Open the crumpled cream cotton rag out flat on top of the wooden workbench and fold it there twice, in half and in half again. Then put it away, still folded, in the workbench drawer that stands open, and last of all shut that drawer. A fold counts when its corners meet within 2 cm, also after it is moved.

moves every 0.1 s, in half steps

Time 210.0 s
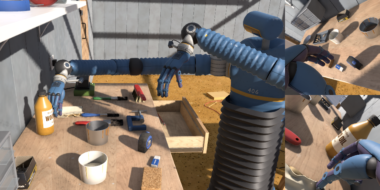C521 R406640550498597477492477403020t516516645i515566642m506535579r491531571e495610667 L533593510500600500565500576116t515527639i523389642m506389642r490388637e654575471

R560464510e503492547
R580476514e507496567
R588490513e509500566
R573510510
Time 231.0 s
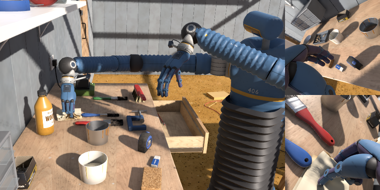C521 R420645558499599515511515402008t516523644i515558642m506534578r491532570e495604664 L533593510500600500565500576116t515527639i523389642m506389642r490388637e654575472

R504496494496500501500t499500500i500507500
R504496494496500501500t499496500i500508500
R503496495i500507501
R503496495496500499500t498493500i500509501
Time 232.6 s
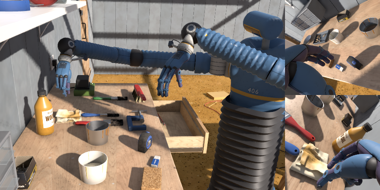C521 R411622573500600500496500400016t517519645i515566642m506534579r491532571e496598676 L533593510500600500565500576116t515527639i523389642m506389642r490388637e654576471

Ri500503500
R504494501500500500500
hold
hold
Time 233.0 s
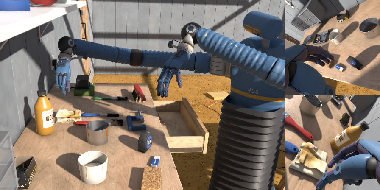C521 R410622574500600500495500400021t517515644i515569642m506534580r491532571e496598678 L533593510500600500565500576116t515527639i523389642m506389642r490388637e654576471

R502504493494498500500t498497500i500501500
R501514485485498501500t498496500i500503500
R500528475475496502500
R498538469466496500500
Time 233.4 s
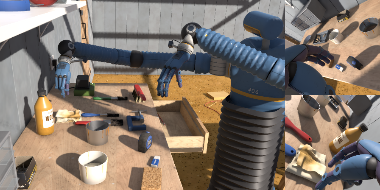C521 R410625570500599490497490401025t516513645i515572642m506534580r491532571e496602679 L533593510500600500565500576116t515527639i523389642m506389642r490388637e654576471

R498544467463494502500
R498546469467496502500e503548501
R501548477477498501500e500540494
R503548484487498500500e501532489
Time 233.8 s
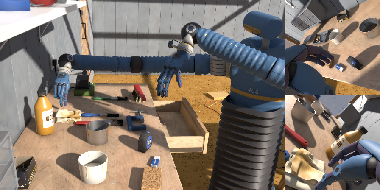C521 R409636563500595468500468405026t516512645i515572642m506534580r491532571e497611681 L533593510500600500565500576116t515527639i523389642m506389642r490388637e654575471

R504538492
R504524499498500501500
R501510508
R494500521
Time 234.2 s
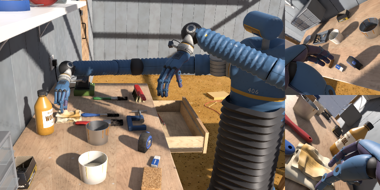C521 R409642562500594465500465406026t516512645i515572642m506534580r491532571e497614682 L533593510500600500565500576116t515527639i523389642m506389642r490388637e654576471

R487496538t498498499
R482496550
R481496557t498497499
R482496554
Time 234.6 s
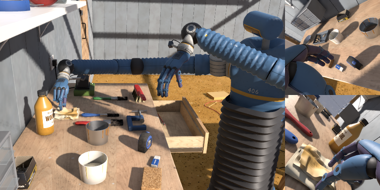C521 R405642572500594465500465406026t516512644i515572642m506534580r491532571e498614686 L533593510500600500565500576116t515527639i523389642m506389642r490388637e654576471

R486496542
R492496528
R496492514t498497499
R501490504
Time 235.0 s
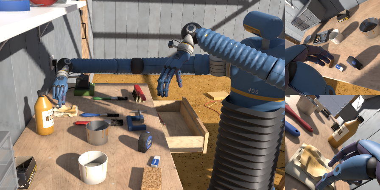C521 R402642578500594465500465406026t516512644i515572642m506534580r491532571e498614688 L533593510500600500565500576116t515527639i523389642m506389642r490388637e654576471

R504488499t497496499
R504486499t498498500
R504488492t499499500
R506492486e495498477
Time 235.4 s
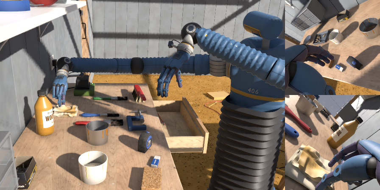C521 R402641578500594465500465406028t515510644i515572642m506534580r491532571e498614687 L533593510500600500565500576116t515527639i523389642m506389642r490388637e654576471

R508494474e496498474
R510494467
R513494462
R517492461
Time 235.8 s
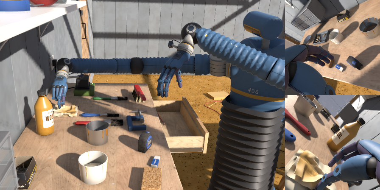C521 R404641571500594466500466406027t516511644i515572642m506534580r491532571e497613684 L533593510500600500565500576116t515527639i523389642m506389642r490388637e654576471

R521492460
R521494460
R521494462
R523494461
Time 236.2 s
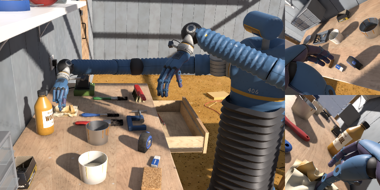C521 R407640563500594466500466406027t516511644i515572642m506534580r491532571e497614681 L533593510500600500565500576116t515527639i523389642m506389642r490388637e654576471

R522496464
R519498469
R514500479e498502480
R509496489
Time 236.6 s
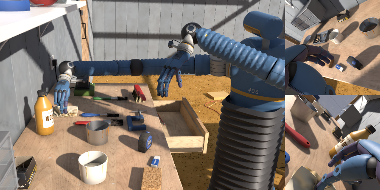C521 R411641556500594466500466406027t516511644i515572642m506534580r491532571e497614678 L533593510500600500565500576116t515527639i523389642m506389642r490388637e654576471

R506480498
R504464505t499501500i500498500
R499444517506502500500t499502500
R494434533515504499500t500511501i501489498m500500498r500500498
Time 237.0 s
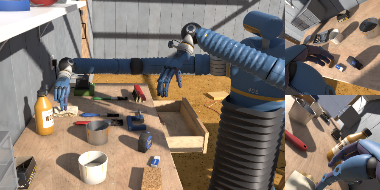C521 R411635557500594467500467406026t516512644i515571642m506534580r491532571e496611678 L533593510500600500565500576116t515527639i523389642m506389642r490388637e654576471

R489438552523508499500t499502500i500498500m501500500r500499500
R486452566529510499500t499508501i500492499m500500499r500500499e496452495
R485462570533512498500t499497499i500504501m500499501r500500501
R484464566531512498500
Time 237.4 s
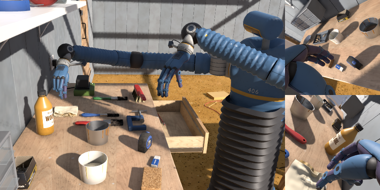C521 R407625571500599486493486401016t516518645i515564641m506535580r491531570e496601680 L533593510500600500565500576116t515527639i523389642m506389642r490388637e654576471

R488470552525508498500i500505501
R495478535519504500500
R499488517
hold
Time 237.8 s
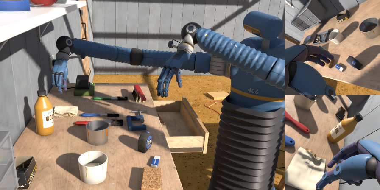C521 R405622580500600499489499401022t516515644i515569642m506534580r491532571e496597679 L533593510500600500565500576116t515527639i523389642m506389642r490388637e654576471

hold
hold
R504494501
hold
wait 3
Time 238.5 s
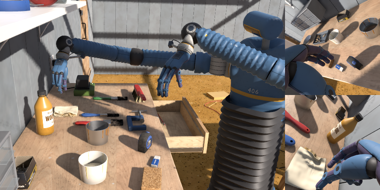C521 R405622580500600500489500401022t516515644i515569642m506534580r491532571e496597679 L533593510500600500565500576116t515527639i523389642m506389642r490388637e654576471

R503496497500508500500t499504500i500496500
R503500495501514497500t499507500i500493500
R503502491501524497500t499510500i500490500
R502504487502532499500t499512500i500489500
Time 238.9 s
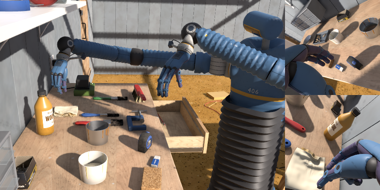C521 R405623578501600501476501403011t516522645i515561643m506535580r491532571e496597680 L533593510500600500565500576116t515527639i523389642m506389642r490388637e654576471

R501506485502536499500t499503500i500497499r500500499
R499508485501536497500t499505500i500496498m501500497r500500497
R499508485503536497500t499501500i500497500m501500500r500499500
R499506485503538497500t499504500m500500501r500500501e501494489
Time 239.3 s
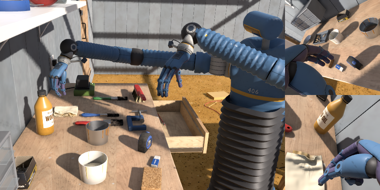C521 R404625575504600502451504413004t517526645i515556642m507535580r491531569e496597680 L533593510500600500565500576116t515527639i523389642m506389642r490388637e654576471

R501506485502538499500t499500499i500502500
R499506485502536499500t498505499i500498499m500499499r500501499
R501508485503536497500t498500499i499499500m500499501r500500501
R501506485503536497500t499500499i500501500r500500501
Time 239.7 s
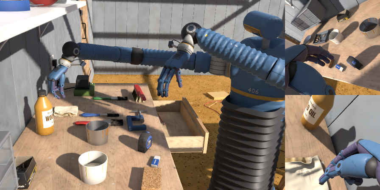C521 R404628572507600502429506430002t516528644i515555642m506535580r491532570e496596679 L533593510500600500565500576116t515527639i523389642m506389642r490388637e654576471

R499506485502536499500t499504499i500497499m500499500r500500499
R499506484502538499500t499501499i500499500m500499501r500500499
R501508485504538499500t499502499i500497500m500499500
R501508485503536497500t499497499i500500501m500499501r500500501e497492463
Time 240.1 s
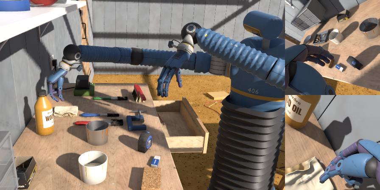C521 R403631569509600502413509452000t517532644i515554642m506535580r491532570e496595675 L533593510500600500565500576116t515527639i523389642m506389642r490388637e654576471

R499508485503536497500
R501504485504536499500
R501508485504538499500m500500501
R499508485502536499500
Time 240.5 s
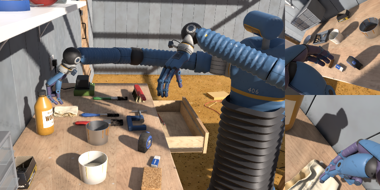C521 R403633565511599501403511478000t517532644i515554642m506535581r491532570e495594669 L533593510500600500565500576116t515527639i523389642m506389642r490388637e654575471

R500512487501532497500
R501518491503528497500
R502528493502520499500
R503534497
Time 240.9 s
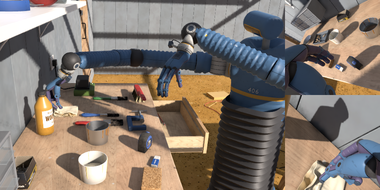C521 R402639563513599500401513496000t517532644i515554642m506535581r491532570e495595663 L533593510500600500565500576116t515527639i523389642m506389642r490388637e654575472

R504530499500502500500
R504522499e500508487
R504508494t498497499
R505498488502500499500m500499500
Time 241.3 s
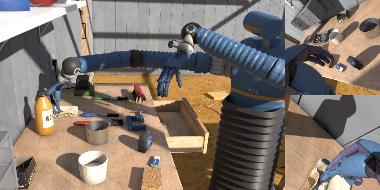C521 R402644562513599500401513496000t517532644i515554642m506535581r491532570e495596663 L533593510500600500565500576116t515527639i523389642m506389642r490388637e654575472

R505500482501500496500
R504504480499500492500t498497500
R502506487499500490500m500499500
R503504495499500492500i499501500
